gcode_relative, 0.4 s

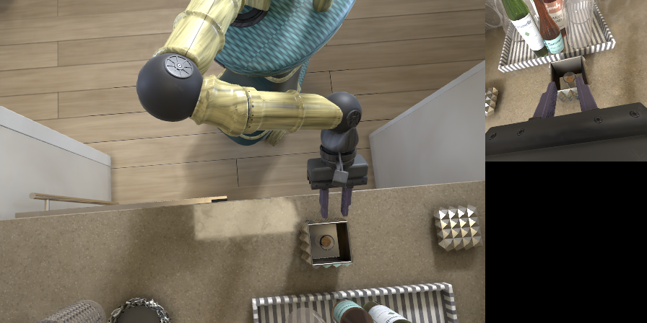R 314 477 1133, 55 57 -61, 72 -70 0, 32. Camera 452 336 1916, -11 -10 -99, -65 76 0

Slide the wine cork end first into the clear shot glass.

G91 G1 X-9.7 Y-8.9 Z9.3 A1.5 B-1.3 C-0.1 S32.4
